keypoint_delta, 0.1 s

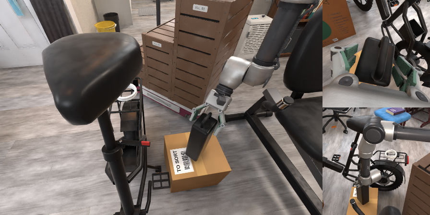R 173 501 348, -40 79 -47, -76 0 65, 97. Camera 1010, -1 74 67, 100 1 0

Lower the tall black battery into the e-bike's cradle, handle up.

R507509508488484486488483486
